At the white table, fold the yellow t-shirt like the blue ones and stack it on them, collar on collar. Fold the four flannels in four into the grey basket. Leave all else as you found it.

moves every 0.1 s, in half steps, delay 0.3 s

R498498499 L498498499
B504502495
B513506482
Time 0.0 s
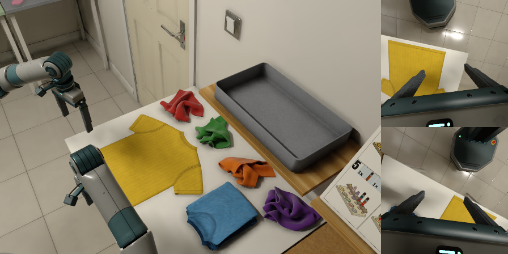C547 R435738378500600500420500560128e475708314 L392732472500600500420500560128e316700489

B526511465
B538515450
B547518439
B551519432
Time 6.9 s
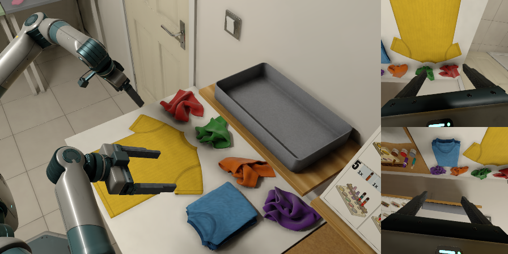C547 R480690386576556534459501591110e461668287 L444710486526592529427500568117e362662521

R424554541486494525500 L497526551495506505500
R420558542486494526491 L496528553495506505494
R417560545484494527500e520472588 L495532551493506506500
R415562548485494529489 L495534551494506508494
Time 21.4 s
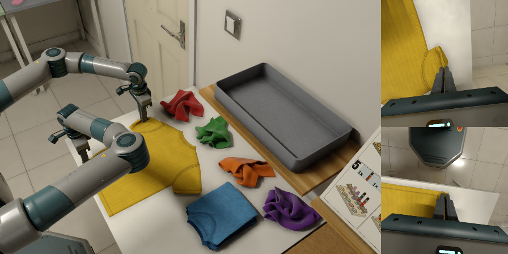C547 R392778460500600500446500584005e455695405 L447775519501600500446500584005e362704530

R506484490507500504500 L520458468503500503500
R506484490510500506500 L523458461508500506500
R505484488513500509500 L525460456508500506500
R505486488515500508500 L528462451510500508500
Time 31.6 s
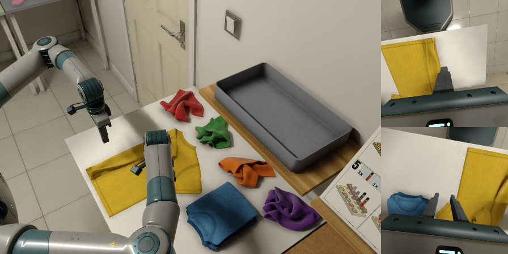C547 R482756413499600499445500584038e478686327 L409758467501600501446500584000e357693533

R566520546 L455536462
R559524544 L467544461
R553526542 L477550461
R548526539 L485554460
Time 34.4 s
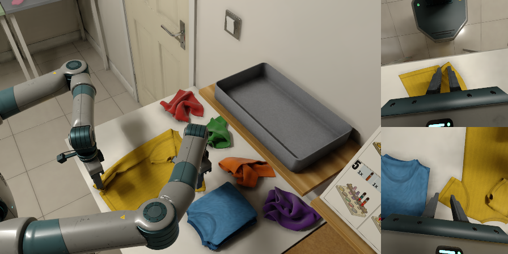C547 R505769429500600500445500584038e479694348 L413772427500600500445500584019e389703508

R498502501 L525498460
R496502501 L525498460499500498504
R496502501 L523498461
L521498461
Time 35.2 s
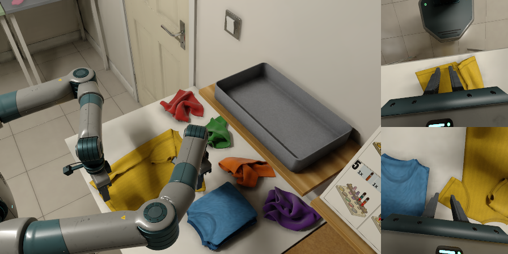C547 R505770429500600500445500584038e479695348 L422771414500600500445500584027e398704495

R496500501 L517498471
L514498474
R498500501 L513498478
R498500501 L511498480
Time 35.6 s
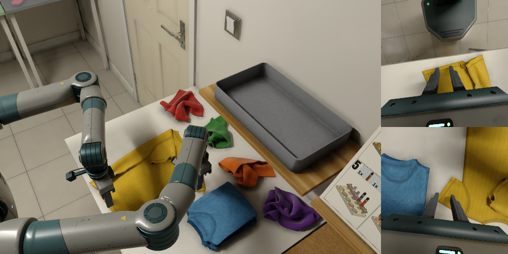C547 R505771429500600500445500584038e479695348 L426771408499600500445500584031e401704489

L508498485
hold
hold
hold
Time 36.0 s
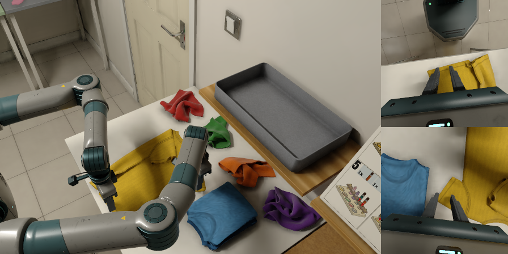C547 R505771429500600500445500584038e479695348 L428771405499600500445500584031e403704486

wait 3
R496496501
hold
hold
L490496511500498500508
L483496523500496500519
L474494536502492499500
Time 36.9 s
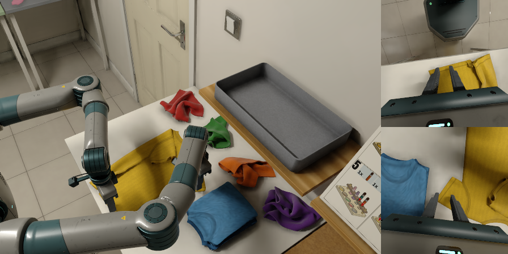C547 R505771429500600500445500584038e479695348 L428771404499600500445500584031e404704485

L470494543502490499513
L466494551502488499500
L465496553502486501514
L461496556502486501500
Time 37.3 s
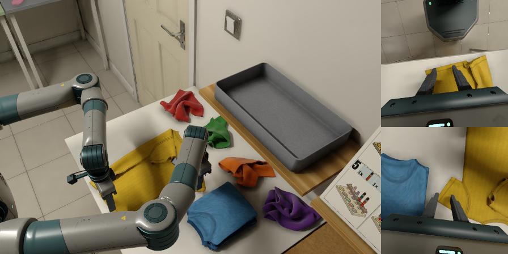C547 R505771429500600500445500584038e479695348 L425771409500600500443500582063e401703490

L461498556502486501507
L461502556502488501500e464496551
L463508554
L468518542501494502500
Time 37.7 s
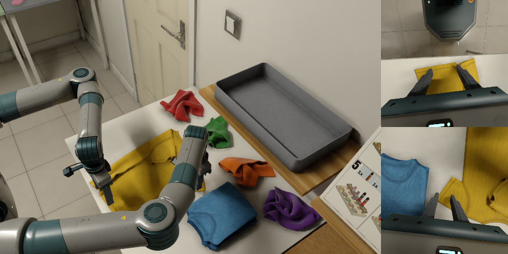C547 R505771429500600500445500584038e479695348 L419770418499600501436499577084e396703498

L476528527
L487536514
L493536506500500500500
L498526501
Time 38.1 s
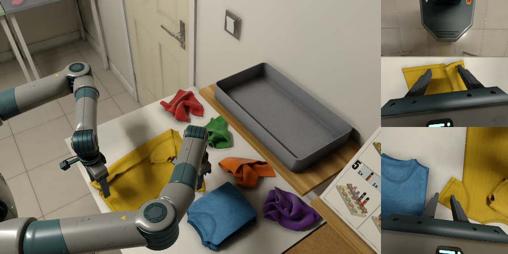C547 R505771429500600500445500584038e479695348 L414773426499600502433498574084e391704505

hold
hold
hold
hold
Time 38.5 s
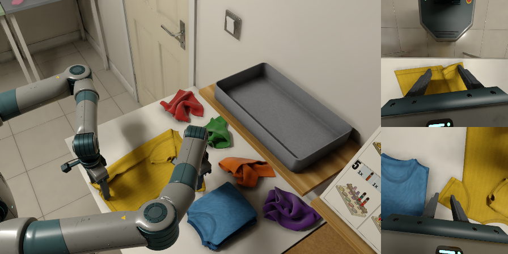C547 R505771429500600500445500584038e479695348 L414778426498600502433498574084e390707506

L498500501
hold
L498502501
L498504501
hold
L496504501
L496504501
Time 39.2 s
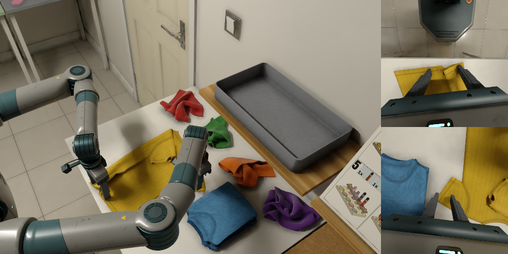C547 R505771429500600500445500584038e479695348 L414778426499600502433498574084e390708506

hold
L496504501500500500506
L493504506
L490502509500500500506
L489502511
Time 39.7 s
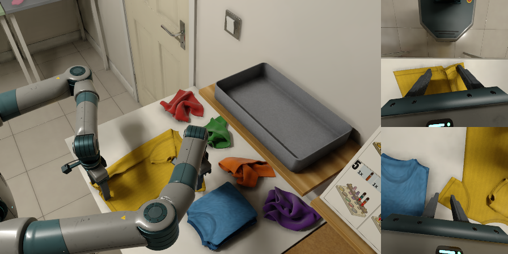C547 R505771429500600500445500584038e479695348 L414779426499600501433498574084e390708506

L488500509500500500506
L490502509
L490502509500500500506
hold
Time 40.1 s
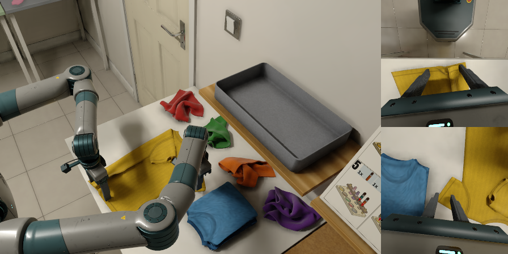C547 R505771429500600500445500584038e479695348 L413779427499600501433498574102e389708507

hold
hold
R500498500 L496484501
R500500500500498500500 L496468501502500501497
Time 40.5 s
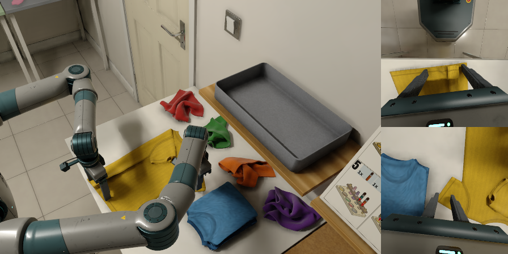C547 R505771429500600500445500584038e479695348 L412779428499600501433499574108e388708508

R501500502500496500500 L498458499
R501500502 L499460496500500500488
R503502503500496500500 L504472491
R505502503500496500500 L512482484500502500486
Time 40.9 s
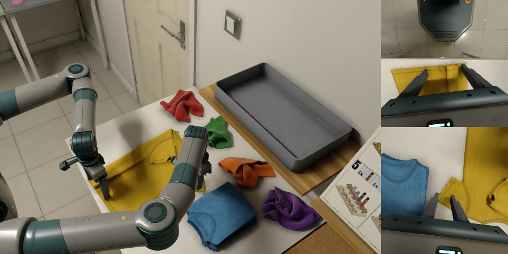C547 R505771429500600500444500583038e479695348 L412775428499600502433498574105e388706508

R505504503500494500500 L525490469500502500500
R505504503500494500500 L538494455500502500485
R505504503499494498500 L550494439499502498500
R505502505499494498500 L560496430499502498486
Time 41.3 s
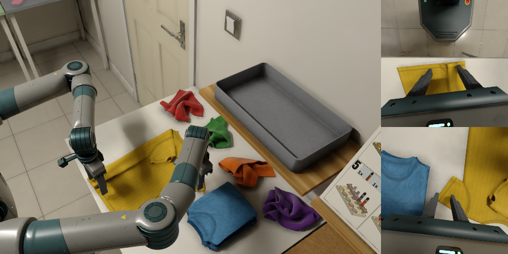C547 R506772430500600500442500582038e479696349 L414772426499600502434498575079e390703506

R505502505500494500500 L565496425
R505502503500494500500 L565498425499502498488
R505504503500494500500 L561498428
R505502503 L555498434498502499494
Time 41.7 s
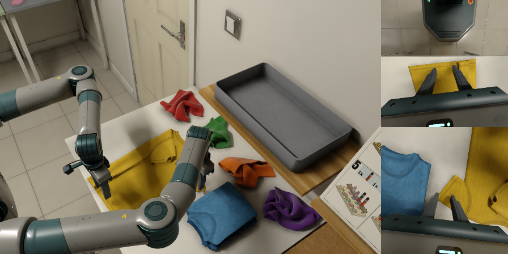C547 R507773430500600500440500580038e479697350 L422771417499600502434498575050e398703495

R503502503500496500500 L545500444
R503502503500496500500 L536506455
L526516466
R501500502500496500500 L520524476
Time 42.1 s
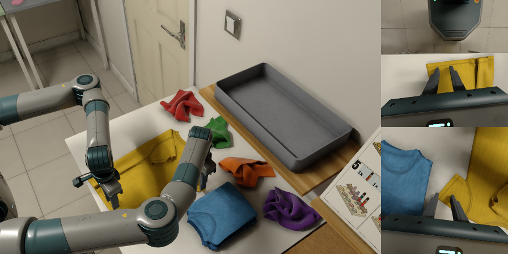C547 R509774431500600500437500578038e479697351 L433771404498600501435498576032e405703482

R501498502 L510520485
hold
hold
hold
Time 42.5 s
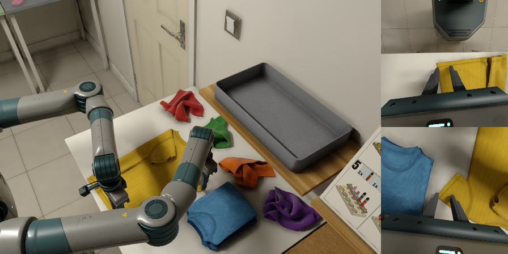C547 R509774431500600500436500577038e479698352 L437774399499600501435498576032e407706477

R498504501 L498502499499502498500
R498508501 L497506497
R498512501501500498500 L497510497
R496512501 L497510497499500498500
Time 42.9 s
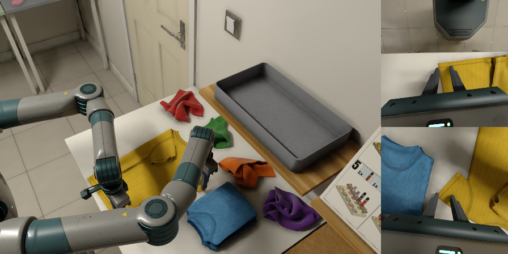C547 R509775431500600500436500576038e478698352 L437775398499600501436499577032e407706477

R496514499 L497510497
R496512501 L497510497
R498508501 L497506497499500498500
hold
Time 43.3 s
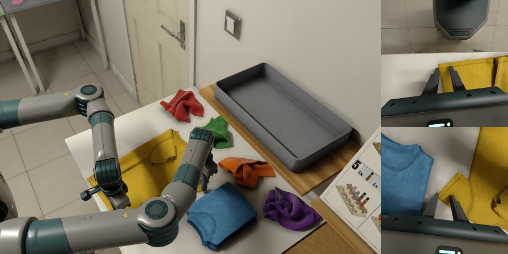C547 R509777431500600500435500576038e479699352 L437777398500600500436500577032e407707477

hold
L496498501
hold
hold
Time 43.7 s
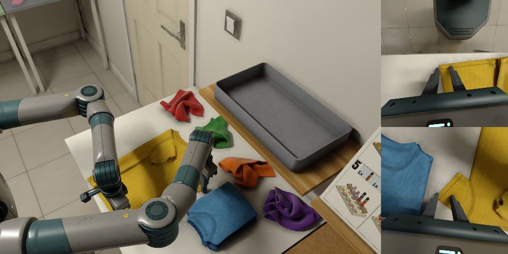C547 R509778431500600500436500576038e479700352 L437778397501600500436500577032e407708476

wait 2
R496500499 L498500501
R496504499 L498504501
R496506499 L498506501
R498508501 L498506501
R498508501 L498506501
L498506501
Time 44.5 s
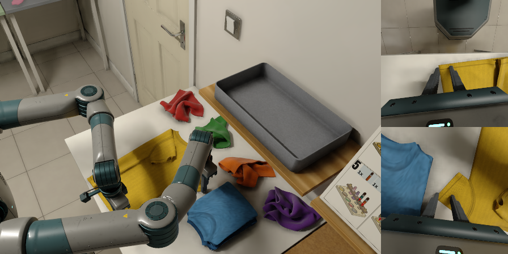C547 R509779431500600500436500576038e479700352 L437778398501600500436500577032e407708477

L498506501
R498506501500500500492 L498508501500500500493
R495506503 L495506503
R491506506500500500490 L493506506500500500495
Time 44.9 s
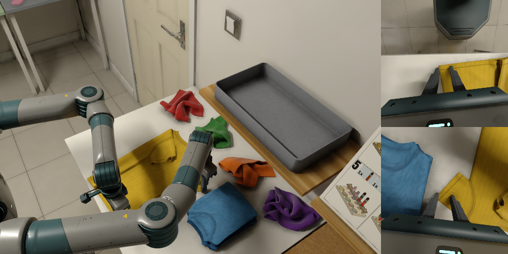C547 R509779431501600500436500576038e479700352 L437779398501600500436500577032e407709477

R490506509 L493504506
R490504509498500501490 L493504506498500499495
R490504509498500501490 L492504508
R491504506500500500496 L492504508499500498494
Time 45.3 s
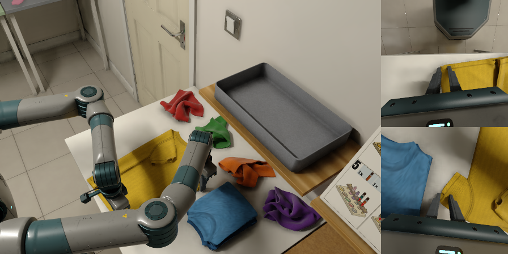C547 R509779432501600501436500577026e479700352 L437779398500600501436500577020e407709477

R491506506 L492504508500500500500
R493504506500500500495 L493504506500500500497
R491504506 L493504506
R491504506 L494504508
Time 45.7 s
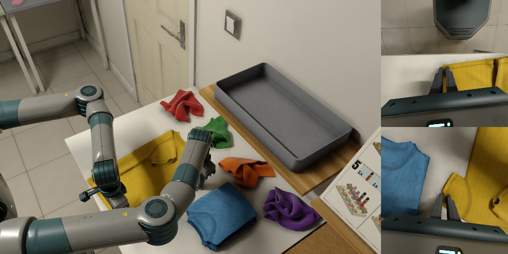C547 R508779433501600500436500577012e478700354 L436779399501600500436501577009e406709478

R493506506500500500495
R493506504 L495504505
R494504502
hold
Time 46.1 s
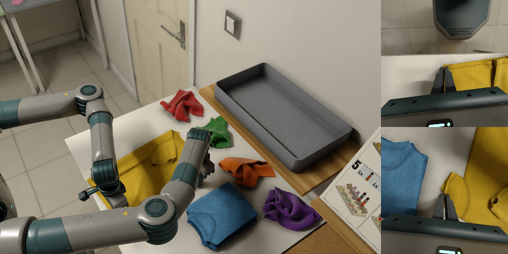C547 R507779434501600500436501577004e478700355 L435779400501600500436501577004e406709479

L497506503
R498506501
L497504503
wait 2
R496504501
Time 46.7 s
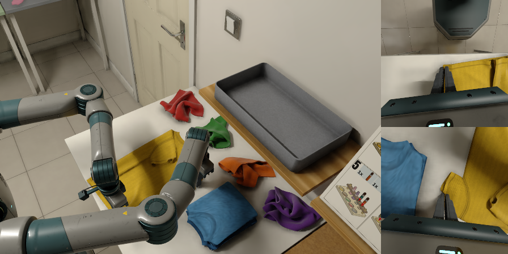C547 R507779434501600500436500577004e478700355 L435779400501600500436501577004e406709480

hold
hold
R498506501
hold
hold
hold
R498504499
hold
L496506501
hold
R498506501 L496504501
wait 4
R498504499
